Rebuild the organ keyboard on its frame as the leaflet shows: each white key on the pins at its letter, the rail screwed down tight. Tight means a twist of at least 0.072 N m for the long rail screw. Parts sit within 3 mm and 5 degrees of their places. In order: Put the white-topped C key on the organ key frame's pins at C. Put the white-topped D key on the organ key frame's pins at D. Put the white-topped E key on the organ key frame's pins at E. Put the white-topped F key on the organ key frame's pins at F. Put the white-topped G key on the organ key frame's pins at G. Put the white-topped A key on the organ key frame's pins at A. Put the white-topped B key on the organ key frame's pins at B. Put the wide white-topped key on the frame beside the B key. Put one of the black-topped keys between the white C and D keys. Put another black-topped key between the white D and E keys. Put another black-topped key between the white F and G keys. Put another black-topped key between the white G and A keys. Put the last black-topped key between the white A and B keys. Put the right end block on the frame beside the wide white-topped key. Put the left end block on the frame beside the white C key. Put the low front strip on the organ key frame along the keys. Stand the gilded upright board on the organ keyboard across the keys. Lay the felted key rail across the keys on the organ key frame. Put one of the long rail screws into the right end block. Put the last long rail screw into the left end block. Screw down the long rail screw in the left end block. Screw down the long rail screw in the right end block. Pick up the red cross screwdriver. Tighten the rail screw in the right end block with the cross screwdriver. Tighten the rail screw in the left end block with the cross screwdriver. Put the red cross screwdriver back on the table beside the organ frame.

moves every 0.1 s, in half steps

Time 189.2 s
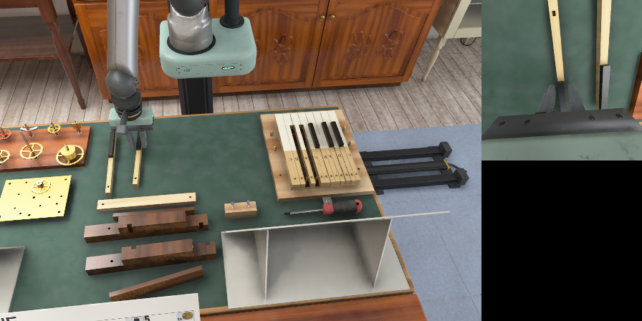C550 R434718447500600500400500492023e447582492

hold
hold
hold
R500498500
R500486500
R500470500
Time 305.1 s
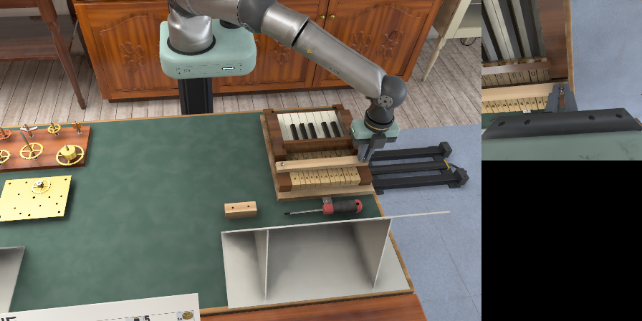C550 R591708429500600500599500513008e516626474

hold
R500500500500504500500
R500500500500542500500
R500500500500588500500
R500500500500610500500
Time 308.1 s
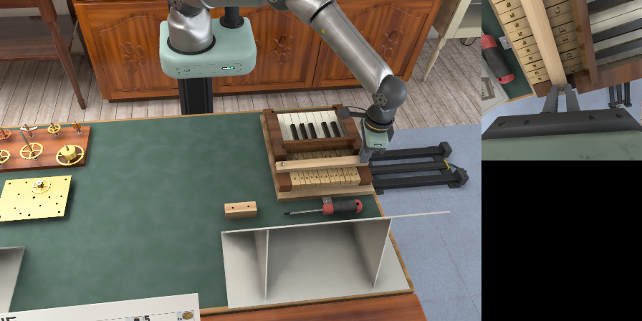C550 R591708429500600500509500600021e533621491

hold
hold
R500500500500480500500
R500500500501434498500
R500500500501398498500
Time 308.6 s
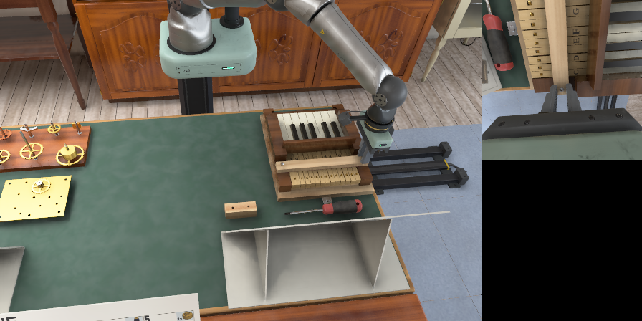C550 R591708429500600501476499597016e532621490

R500500500498386499500
R500500500498384499500
R500500500500384500500
R498500499500384500500
R500500500500384500500
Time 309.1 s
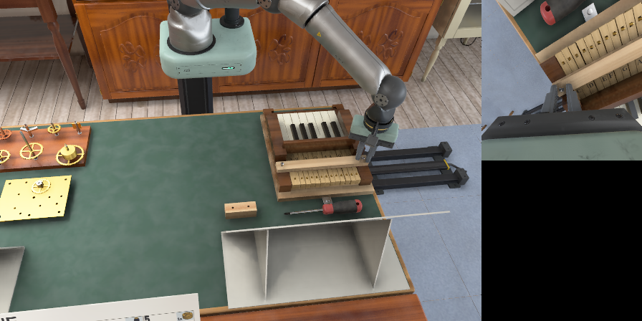C550 R591708429500600500402500520016e528620486

R500498500500384500500
R500500500502384501500
R500500500502384501500
R500502500501384498500
R500500500501384498500
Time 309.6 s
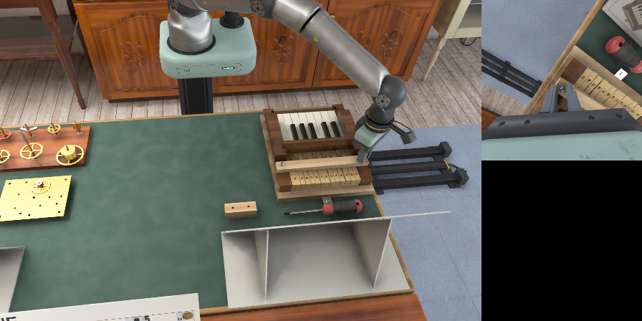C550 R591708429500600500439500421016e524621482

R500500500500384500500
R502500501500384500500
R500500500500384500500
R500500500500384500500
R500500500501384498500
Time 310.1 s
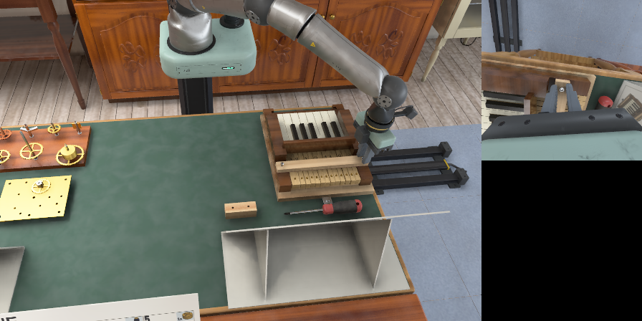C550 R591708429500600500545501410016e520623478

R500500500501384498500
R498500499498384499500
R500500500498384499500
R500500500500384500500
R500500500500402500484
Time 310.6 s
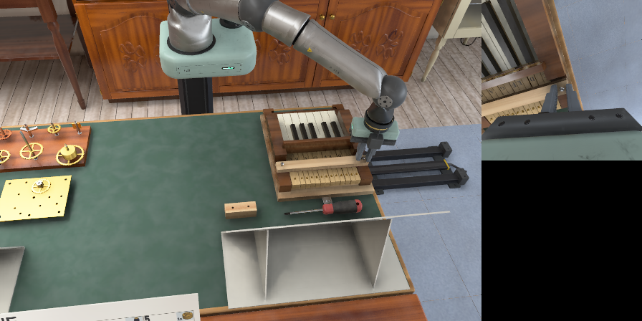C550 R591708429500600500600500499016e517626475

R500500500500448500500
R500500500
hold
R500500500500520500500e495502497
R500500500500564500500
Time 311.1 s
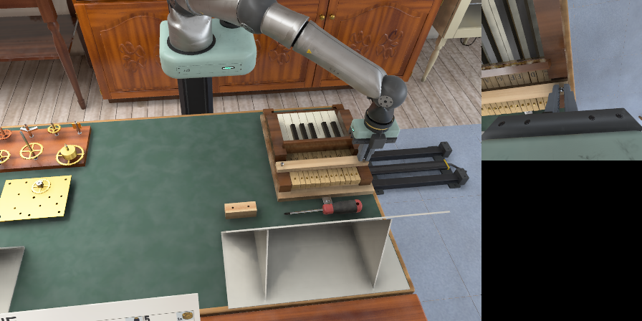C550 R591708429500600500600500500008e516627474

R500500500500602500500
R500500500500614500500
R500500500500616500500
R500500500500616500500
R500500500499616502500
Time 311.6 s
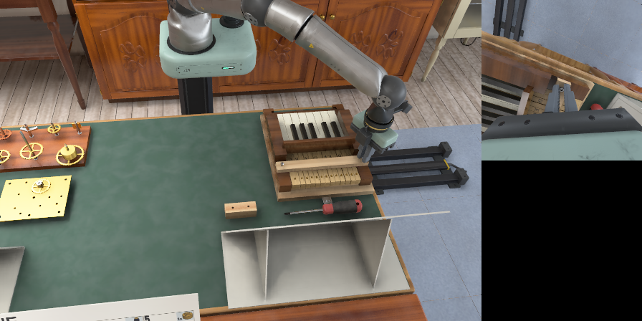C550 R591708429501600500546500411008e519624477

R500500500501616503500
R500500500502616501500
R500500500500616500500
R500500500500616500500
R500500500499616502500
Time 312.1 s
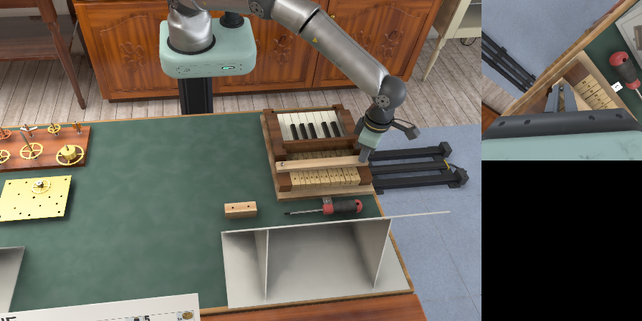C550 R591708429500600500440500420008e523622481

R500500500499616502500
R500500500500616500500
R500500500500616500500
R500500500500616500500
R500500500500616500500
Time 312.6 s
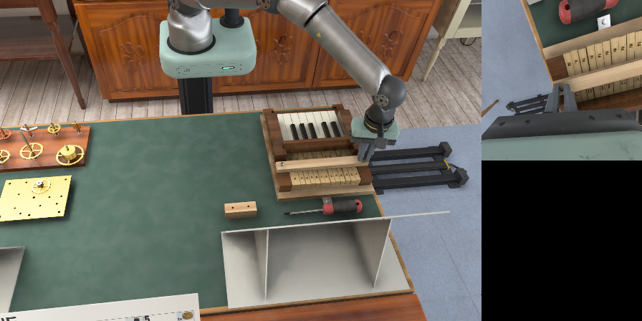C550 R591708429500600500402500520008e527620486

R500500500500616500500
R500500500499616502500
R500500500501616503500
R500500500500616500500e510502510
R500500500500616500500
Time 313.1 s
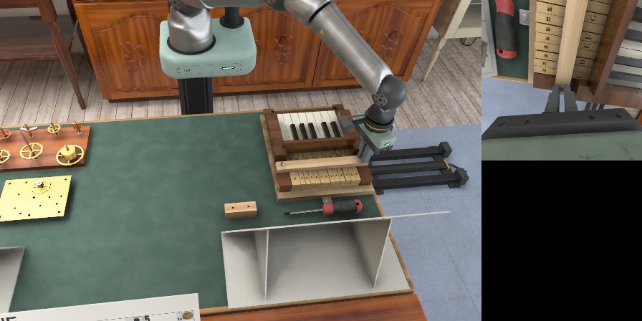C550 R591708429500600500475500597008e531621490

R500500500500598500500
R500500500499552502500
hold
hold
R500500500500500500514
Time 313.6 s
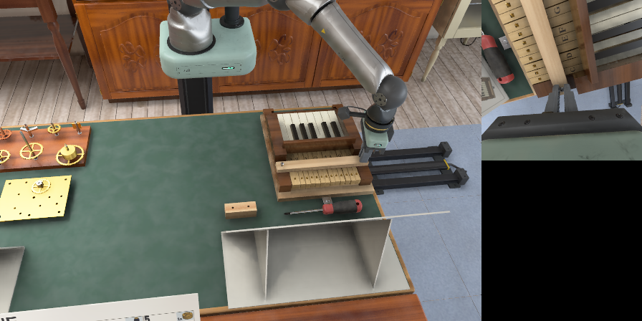C550 R591708429500600500509500600008e533621492

R500500500500500500508
hold
hold
R500500500500496500500
R500500500500460500500
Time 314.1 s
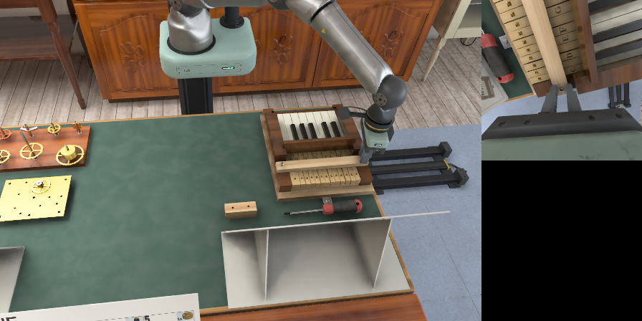C550 R591708429500600500503500600016e533621492

R500500500501414498500
R500500500501390498500
R500500500500384500500
R500500500500382500500
R500500500501384498500
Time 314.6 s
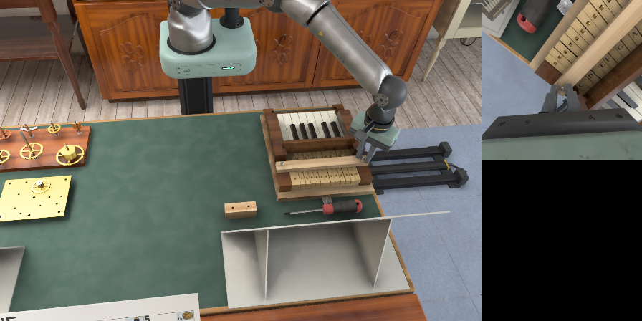C550 R591708429500600500414500552016e529621488

R500500500501384498500
R500500500500384500500
R500500500500384500500
R498500499500384500500
R500500500500384500500
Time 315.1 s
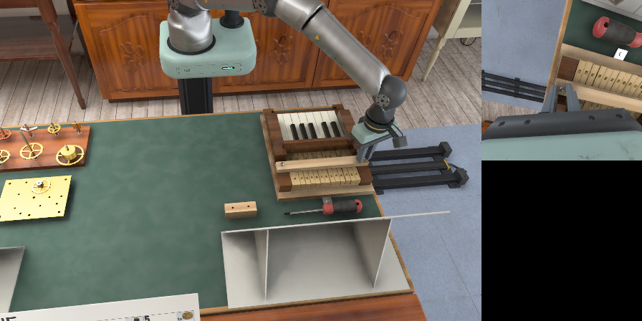C550 R591708429500600500416500446016e525621484

R500500500500384500500
R500500500501384498500
R500500500501384498500
R500500500500384500500
R500500500500384500500
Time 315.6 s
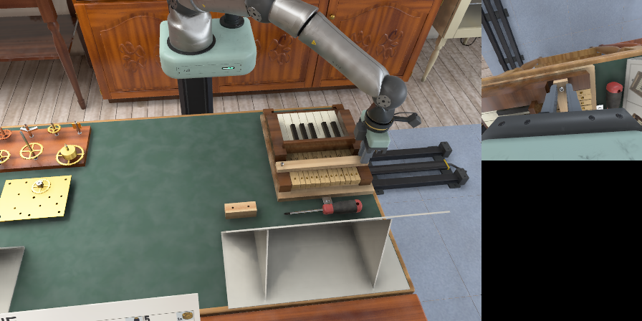C550 R591708429500600500513500401016e521623480

R500500500500384500500
R500500500500384500500e481510485
R500500500501384498500
R498500499501384498500
R500500500498384499500
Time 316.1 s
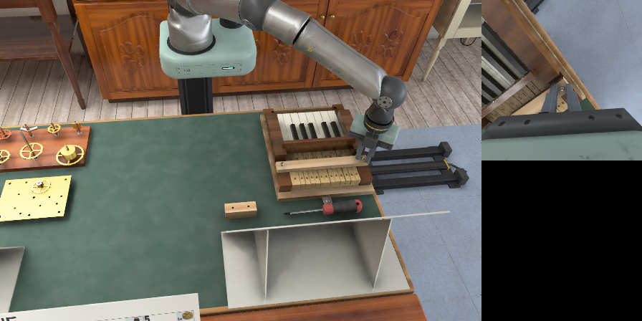C550 R591708429500600501595500468016e517626475

R502500501498386499484
R500500500500424500500
R500500500500472500500
hold
R500500500500504500500
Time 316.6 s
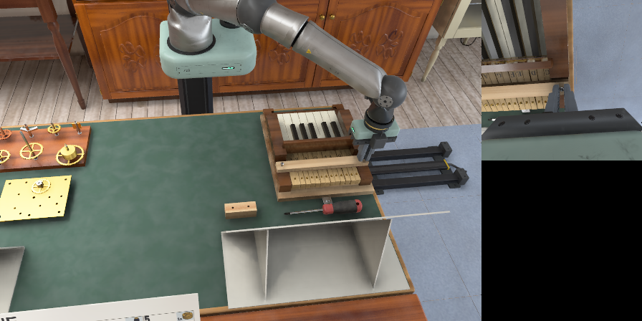C550 R591708429500600500599500513008e516627474

R500500500500542500500
R500500500500588500500
R500500500500610500500
R500500500500614500500
R500500500500616500500
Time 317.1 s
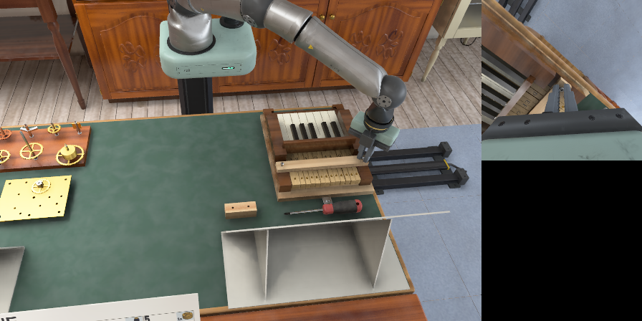C550 R591708429501600500573500431008e518624476

R500500500502616501500
R500500500501616503500e512498511
R500500500501616503500
R500500500500616500500
R500500500500616500500
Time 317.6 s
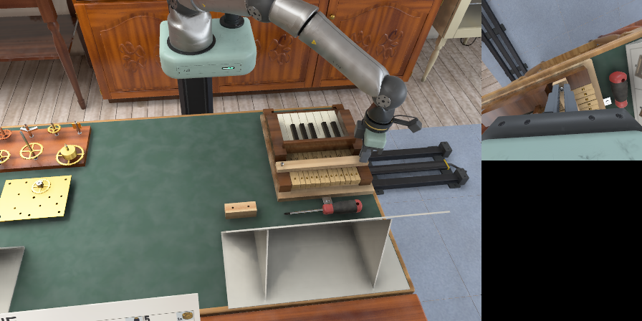C550 R591708429500600500470500405008e522622480

R500500500500616500500
R500500500499616502500
R499500502499616502500
R499500502500616500500
R499500502502616501500
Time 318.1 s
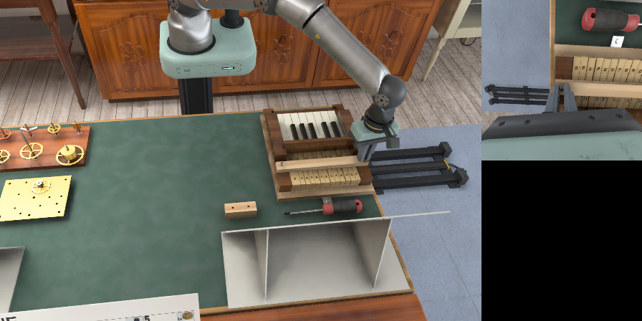C550 R591708429500600500401500486008e526620484

R500500500502616501500
R500500500500616500500
R500500500499616502500
R500500500499616502500
R500500500500616500500
